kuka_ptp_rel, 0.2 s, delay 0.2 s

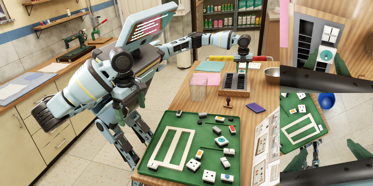R joints 161 68 -94 112 -61 115 -130, 380 -359 337, 0 0 -100, 0 -100 0, 110. L joints 129 67 -104 63 96 -87 -82, 527 605 100, 0 0 -100, 98 22 0, 44. Torso joints 371. Base. Camera 828 -805 757, -58 66 -48, 79 59 -16

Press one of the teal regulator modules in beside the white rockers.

L: PTP_REL {A1 -0.86, A2 -0.14, A3 -0.11, A4 -0.08, A5 -0.27, A6 0.67, A7 -0.47}
L: GRIP(33.8)
